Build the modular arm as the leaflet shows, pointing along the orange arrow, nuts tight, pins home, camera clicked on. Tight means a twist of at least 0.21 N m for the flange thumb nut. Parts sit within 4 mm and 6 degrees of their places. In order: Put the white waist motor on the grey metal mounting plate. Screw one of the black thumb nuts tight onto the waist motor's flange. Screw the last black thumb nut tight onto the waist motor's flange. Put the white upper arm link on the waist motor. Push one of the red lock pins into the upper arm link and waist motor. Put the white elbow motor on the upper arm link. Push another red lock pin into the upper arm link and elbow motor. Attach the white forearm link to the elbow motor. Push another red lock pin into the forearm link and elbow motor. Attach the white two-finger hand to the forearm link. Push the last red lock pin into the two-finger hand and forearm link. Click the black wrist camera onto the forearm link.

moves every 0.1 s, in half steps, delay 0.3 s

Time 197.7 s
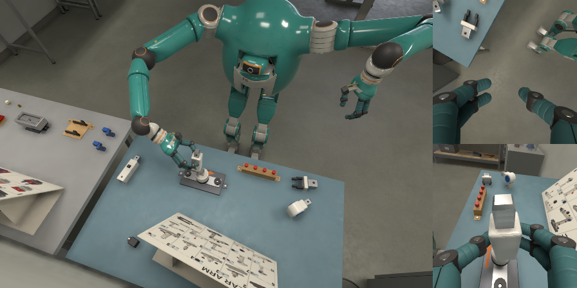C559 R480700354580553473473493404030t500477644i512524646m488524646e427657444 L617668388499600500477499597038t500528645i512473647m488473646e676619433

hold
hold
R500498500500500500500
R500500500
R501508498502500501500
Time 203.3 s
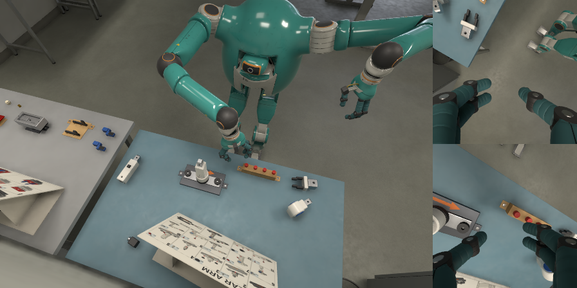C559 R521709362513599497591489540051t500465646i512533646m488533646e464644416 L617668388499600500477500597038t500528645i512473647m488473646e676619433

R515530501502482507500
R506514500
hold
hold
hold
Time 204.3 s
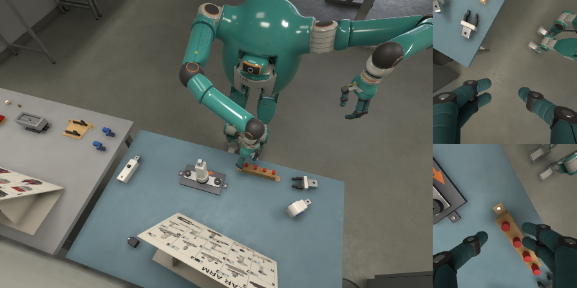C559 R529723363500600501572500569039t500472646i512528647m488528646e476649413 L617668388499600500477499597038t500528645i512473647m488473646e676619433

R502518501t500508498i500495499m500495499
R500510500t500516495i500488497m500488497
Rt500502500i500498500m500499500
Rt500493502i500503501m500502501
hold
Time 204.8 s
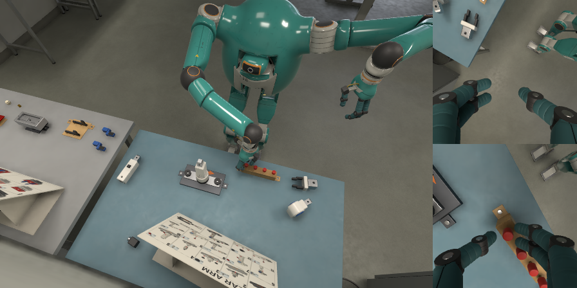C559 R529728363499600500572501569017t500484644i512518645m488519645e476652413 L617668388499600500477499597038t500528645i512473647m488473646e676619433

hold
hold
hold
Rt500505500i500496500m500496500
hold
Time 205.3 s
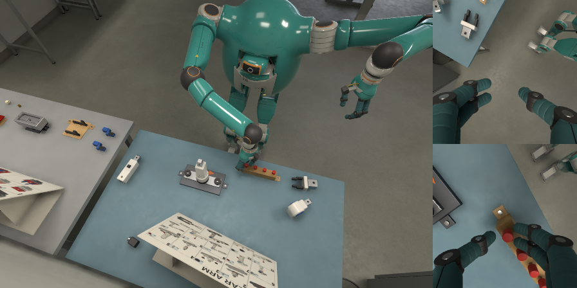C559 R529728363499600500572501569025t500478645i512521646m488520646e476652413 L617668388499600500477500597038t500528645i512473647m488473646e676619433

Rt500505500i500496500
Rt500505500i500496500m500496500
Rt500505500i500496500
Rt500505500i500496500m500496500
Rt500505500i500496500m500496500
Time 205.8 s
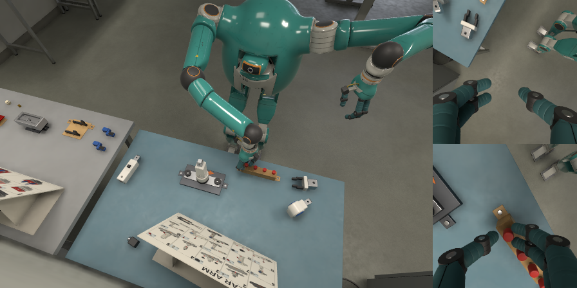C559 R529728363499600500572501569016t500484645i512517646m488516646e476652413 L617668388499600500477499597038t500528645i512473647m488473646e676619433

Rt500505500i500496500
Rt500499500i500498500m500499500
Rt500503498i500498499m500498499
Rt500507496i500495498m500495498
Rt500512495i500493497m500493497
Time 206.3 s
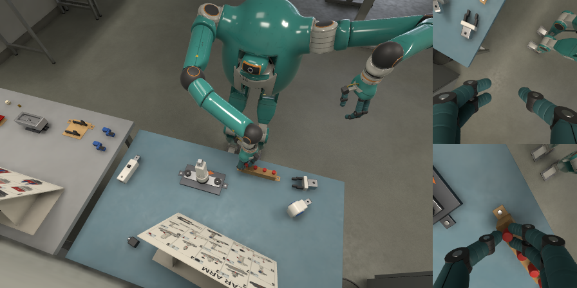C559 R529728363499600500572501569007t500488646i512513647m488513647e476652413 L617668388499600500477500597038t500528645i512473647m488473646e676619433

Rt500510496
Ri500493497m500493497
R500496500m500492497
R500484500
R500470500
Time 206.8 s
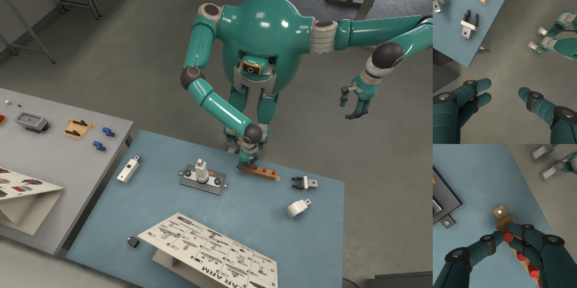C559 R529728363499600500572501569005t500490645i512512646m488512646e476652413 L617668388499600500477499597038t500528645i512473647m488473646e676619433

R500464500
R500464500
R500462500
R500464500e498474499
R500480500
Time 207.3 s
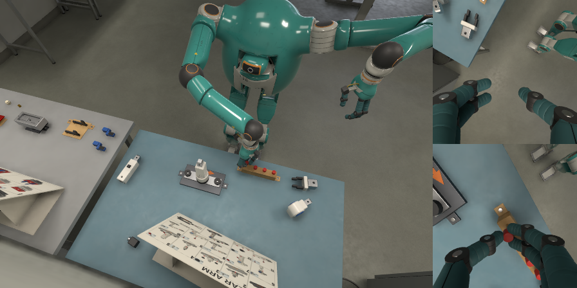C559 R529721363499600500572501569004t500490645i512512646m488512646e475649413 L617668388499600500477500597038t500528645i512473647m488473646e676619433

hold
hold
R500500500
R499500502500498500500
R495500502495490502500
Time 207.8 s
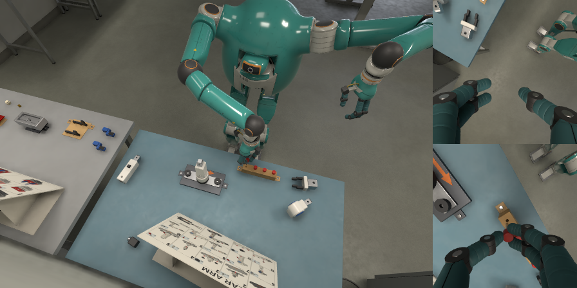C559 R529716363499600500572501569004t500490645i512512646m488512646e475645413 L617668388499600500477499597038t500528645i512473647m488473646e676619433

R490502505487480508500
R482502508481470512500
R477502511475462516500
R472504513472456520500
R471504515469452521500
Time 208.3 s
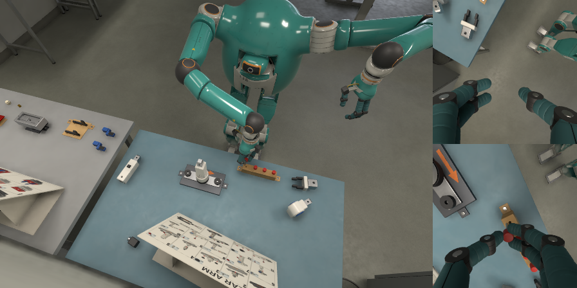C559 R526717364495599491562510578004t500490645i512512646m488512646e471644414 L617668388499600500477499597038t500528645i512473647m488473646e676619433

R470504517470452525500e468474512
R470506517470454530500e478474509
R471506515473454535500
R469506514474456537500
R469506514473458539500
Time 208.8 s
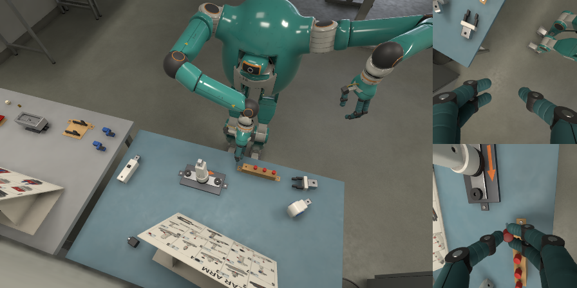C559 R518718367485590460519543588004t500490645i512512646m488512646e462638417 L617668388499600500477499597038t500528645i512473647m488473646e676619433

R469508514475462540500
R469508514476464544500
R469508514477466547500
R471508515476468549500
R469510514477472551500
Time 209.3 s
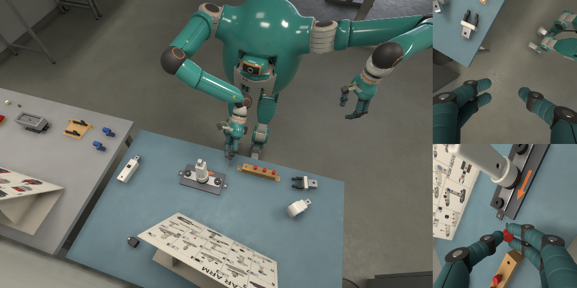C559 R510719370477570432467560573004t500490645i512512646m488512646e462635417 L617668388499600500477500597038t500528645i512473647m488473646e676619433

R469510514478474554500
R468510512478476556500
R468510512478482556500
R469510514480486556500
R470510513479490558500
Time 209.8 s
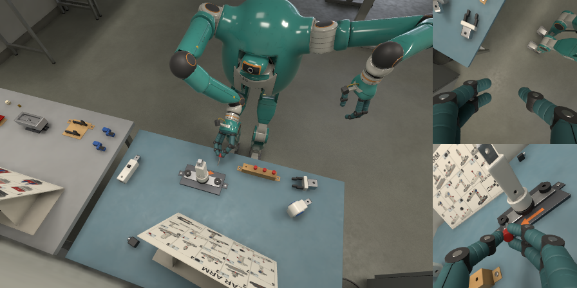C559 R501720373472540413424546546004t500490645i512511646m488512646e472639414 L617668388499600500477500597038t500528645i512473647m488473646e676619433

R469510510480492555500
R472510507482494549500
R477506500486494538500
R481504487494496523500e501520503
R486500480497500509500e487506502
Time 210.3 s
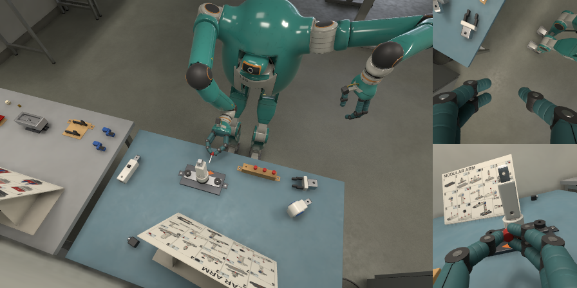C559 R493722376469507405405509531004t500490645i512511646m488512646e484650412 L617668388499600500477500597038t500528645i512473647m488473646e676619433

R492500487e491502501
R498500495500500500500e497500501
hold
hold
R497502497e491502501
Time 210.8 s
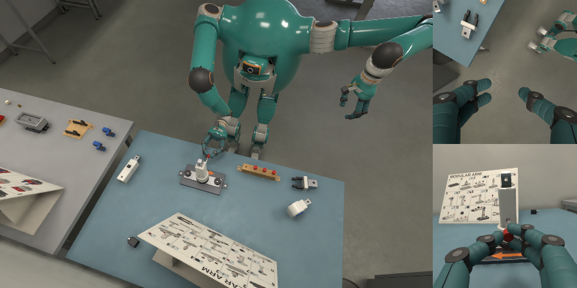C559 R490722373471500404404499529004t500490645i512511646m488512646e484653412 L617668388499600500477500597038t500528645i512473647m488473646e676619433

R493500491502502501500e483502500
R491498490e480500501
R493498491500502500500e480502503
R496496492e482502504
R498500493e484504503
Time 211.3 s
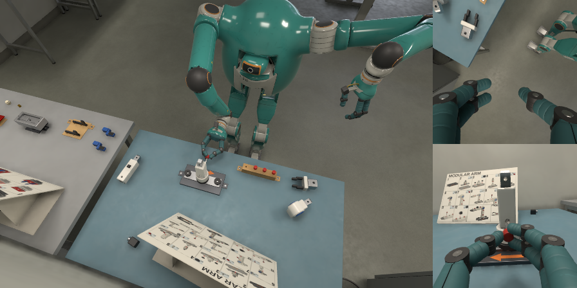C559 R489722372470501405405499530004t500490645i512511646m488512646e481653413 L617668388499600501477499597038t500528645i512473647m488473646e676619433

R496500492t500507497m500492497e484504503
R497500490e483504505
R496500488e483504505
R495500483e482502504
R494500481e482502502
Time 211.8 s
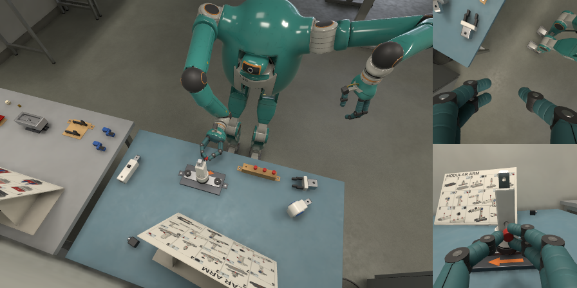C559 R488722369469501405405499531004t500490645i512511646m488512646e476653414 L617668388499600500477500597038t500528645i512473647m488473646e676619433

R492498480e483502505
R493500478e483502505
R495500479e483504505
R494502481e483506505
R493498483e483502505
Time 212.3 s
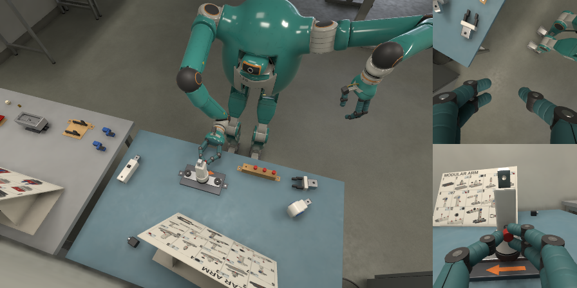C559 R486722364469501405405499531004t500490645i512511646m488512646e472654415 L617668388499600500477500597038t500528645i512473647m488473646e676619434

R495498485e485504505
R497500490e486506503
Re492504504
hold
hold
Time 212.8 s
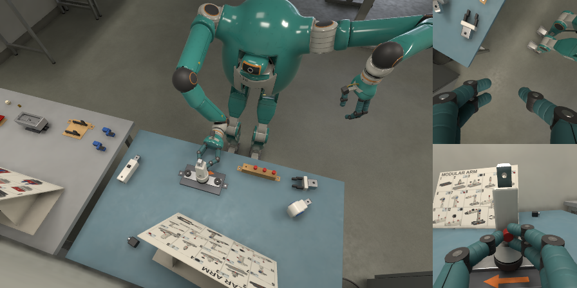C559 R485722360469501405405499531004t500490645i512511646m488511646e468655416 L617668388499600500477500597038t500528645i512473647m488473646e676619433

R499500497
Rt500505498i500495498m500494498 L499502497t500504500i500496500m500495500
Rt500502499i500498499m500498499 L493510485499498504500t500513500i500487500m500487500
Rt500499500i500501500m500501500e490506505 L486522467497496509500t500515500i500485500m500485500
Rt500498500i500502500m500502500e483510507 L478534449493494514500m500488500
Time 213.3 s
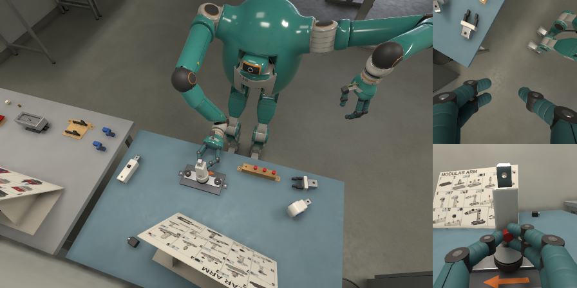C559 R485722360469501405405499531004t500490645i512511646m488511646e467656416 L617668388499600500477500597039t500529645i512472647m488473646e676619433

R498500499t500497500i500504500m500504500 L471544434491494518500
R502500507t500496500i500505500m500505500e487510506 L466550424490492522500
R505498517t500491500i500508500m500508500e482514508 L463554419489492524500
R497498526498504495500i500505501m500507501e474520514 L464554417487492523500
R484496528495510485500m500503501e461524520 L462554416487492523500
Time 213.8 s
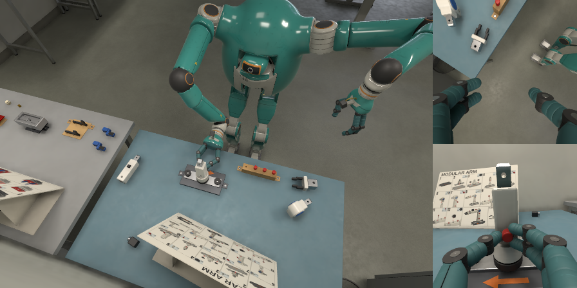C559 R485722361469501405405499531011t500487645i512515646m488515646e464657417 L611678373486599494472501596069t500543645i512458647m488458646e674619427

R463488521491518473500t500498501e447522530 L461554418489490524500
R441484511488524462500 L461558418491490524500
R427478503485530454500 L462556416489492526500
R421480501482534451500 L465556415489492526500
R423478506480534450500 L463556414491492526500
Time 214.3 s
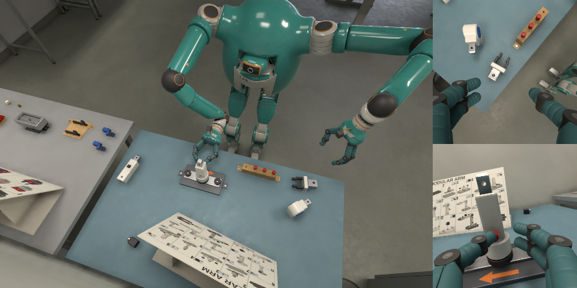C559 R478719367458502409411519542024t500479645i512520647m488520647e453662423 L600693351466593484464503593069t500544645i512458647m488457646e669623415

R426478511476534453500 L462554416491492524500
R431478515474534454500 L462552423492492523500
R433478516472534454500 L464550430492494523500e466550458
R436478517471534456500 L470540449494496517500e471538468
R439478523469536457500 L478532467497496509500
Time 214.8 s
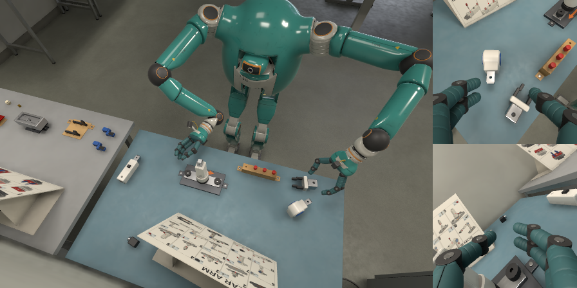C559 R457714369434511426446562557024t500479646i512520647m488520647e439662433 L590708329448582475457501590069t500544645i512458647m488457646e660634401

R446480527467536461500 L486518484
R447480528467536463500
R449480529465536462500
R454480528464536464500
R459480530464538466500e481492523
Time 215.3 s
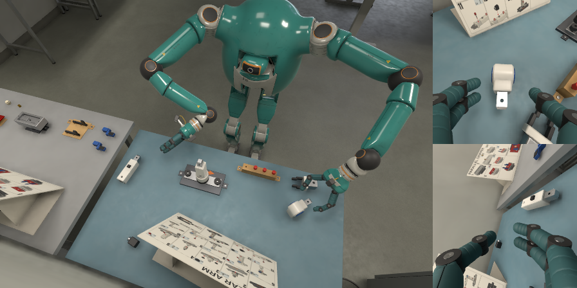C559 R441708375419522446495590544024t500479646i512520647m488520647e430663442 L585715321442577471455500589069t500544645i512458647m488457646e655640396

R463482531463538467500e485460507
R465480532460538469500e487440502 L501500498
R466482535460540469500e485448507
R471480534460540469500e484456514
R474482535461540471500e486464516
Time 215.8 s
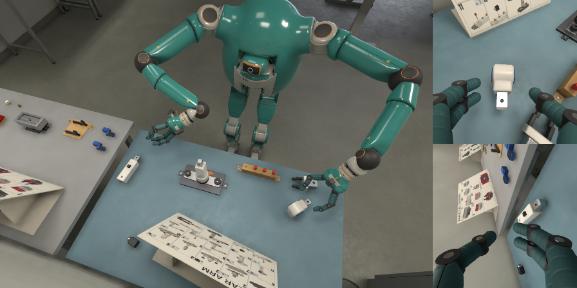C559 R430703384413534465534594506024t500479646i512520647m488520647e425657447 L585715321442577471455500589069t500544645i512458647m488457646e655640396

R477480534461542473500e487464519
R481484536461542473500e486472521
R483482534460544475500e485476524
R485484535462544476500e484472526
R490480535459544477500e489458524
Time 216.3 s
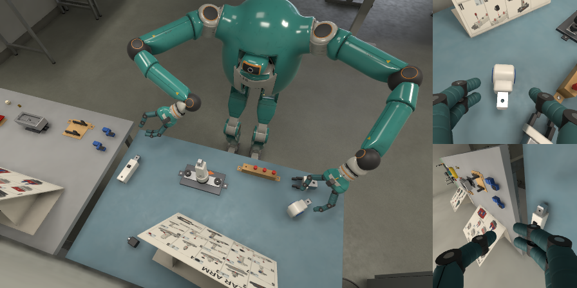C559 R423699394414548484550575457024t500479646i512520647m488520647e421647452 L585714320442577471455500589069t500544645i512458647m488457646e655640396

R493484536461546479500e493450519
R494482534463546480500e494446521
R496484535463546478500e492456529
R499482533463548480500e488474534
R502482535463550480500e487486536
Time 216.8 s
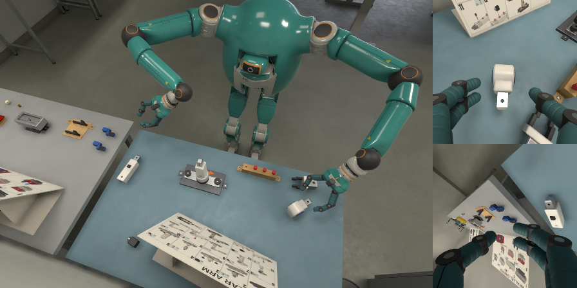C559 R420695404422562498535543417024t500479646i512520647m488520647e418636458 L585715320442577471455500589069t500544645i512458647m488457646e655640396

R505482534464550481500e490488535
R506480532466550483500
R508480531467550484500
R510482531468550482500
R513478530468552482500
